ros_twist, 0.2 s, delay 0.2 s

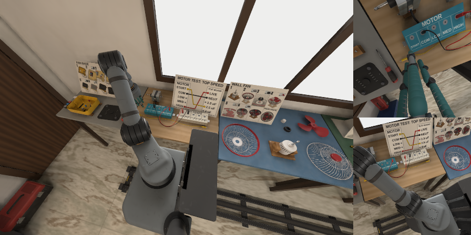R 384 -476 137, -5 -18 -98, -94 -32 11, 33. Base. Head -77 54. Camera -44 98 857, 13 -57 -81, -98 -22 0

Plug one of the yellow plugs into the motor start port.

twist: {linear: {x: 0.030, y: 0.033, z: -0.011}, angular: {x: 0.05, y: -0.51, z: -0.28}}
gripper: {position: 0.033}
cmd_vel: {linear: {x: 0.000, y: 0.000}, angular: {z: 0.00}}
head: {pan: 0.00, tilt: 0.00}
